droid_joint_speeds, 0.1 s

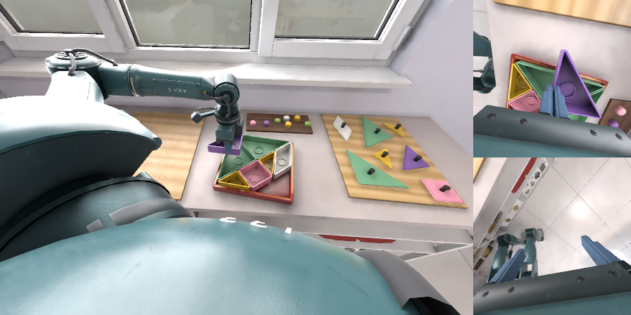R joints 47 92 -18 125 -71 113 -142, 288 -385 310, 0 0 -100, 0 -100 0, 110. L joints 79 74 -91 119 -98 82 -13, 373 322 105, 0 0 -100, 85 52 0, 2. Torso joints 342. Base. Head 40 50. Camera 89 50 526, 49 41 -77, 64 -77 0

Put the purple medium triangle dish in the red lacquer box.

[0.00, -0.01, 0.00, 0.00, 0.00, 0.01, 0.01, 0.00, -0.06, -0.46, 0.04, 0.14, -0.10, 0.06, 0.52, 1.00, 0.000, 0.000, 0.000, 0.00, 0.00, 0.00]
